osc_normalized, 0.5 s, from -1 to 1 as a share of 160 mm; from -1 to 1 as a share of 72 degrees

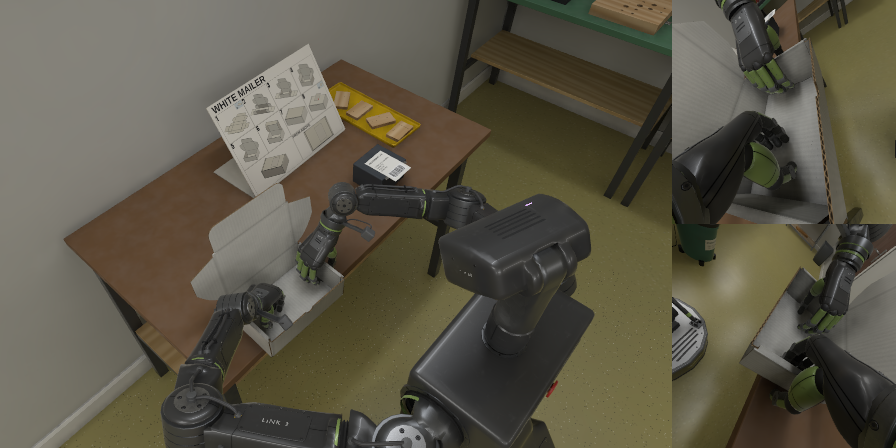R 498 -97 891, 0 -10 -99, 8 99 -10, 36, tips 15 21 124, 21 72 125, 4 72 125, -13 73 122, -27 75 109. L 509 72 877, 1 -1 -100, -38 93 -2, 33, tips 16 -26 123, 21 -74 125, 4 -75 125, -13 -77 121, -27 -79 109. Base. Camera -44 455 1984, 44 -49 -76, -75 -66 0

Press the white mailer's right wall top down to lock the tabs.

[0.010, -0.075, 0.428, 0.039, 0.006, 0.025, 0.49, 0.005, 0.056, -0.007, 0.000, -0.028, -0.004, 0.000, -0.018, -0.002, 0.000, -0.032, 0.000, 0.006, -0.030, 0.000, 0.000, 0.000, 0.000, 0.000, 0.000, 0.000, 0.13, 0.000, 0.000, 0.000, 0.000, 0.000, 0.000, 0.000, 0.000, 0.000, 0.000, 0.000, 0.000, 0.000, 0.000, 0.000, 0.000, 0.000, 0.000]
